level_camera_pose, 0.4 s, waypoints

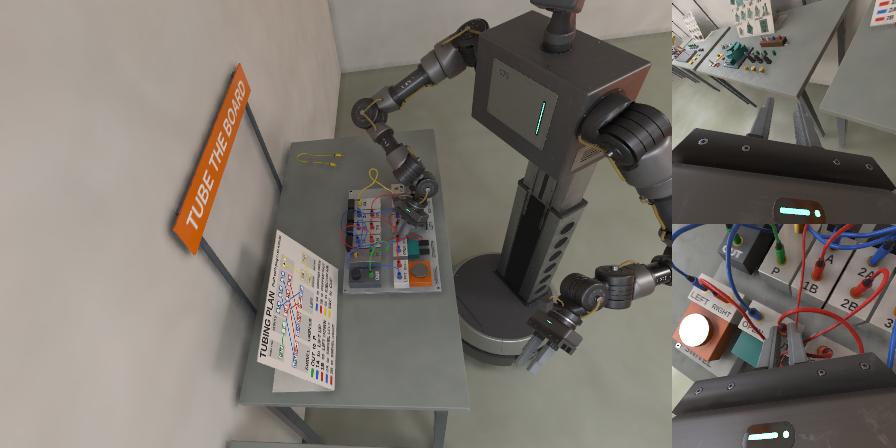R 20 1156 856, -49 80 -35, -59 -1 81, 11. L 273 997 330, -67 45 -59, -28 59 76, 28. Base. Camera 2083, -14 77 62, 98 18 0
R505789464451580465441499581011 L568749333433545441472559576028 B500500500

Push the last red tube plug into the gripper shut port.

R505789464451580465441499581028 L568749332
